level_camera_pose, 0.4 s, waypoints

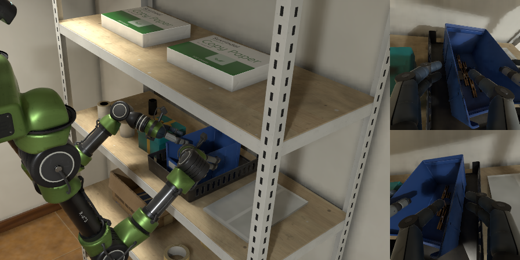R 70 867 1350, 48 50 72, 78 14 -61, 40, tips 0 -29 145, 12 28 147, -12 28 147. L -23 867 1468, 81 51 28, 40 -14 -90, 50, tips 0 34 145, 12 -33 147, -12 -33 146. Camera 1933, 1 49 87, 100 -3 0
R518717588548550572578514439040t500500500i500500500m500500500 L494717617581551528540486410050t500500500i500500500m500500500

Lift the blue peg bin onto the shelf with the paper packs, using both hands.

R518720588548549572578514439040 L495720617581551528540486410050t500499500m500499500
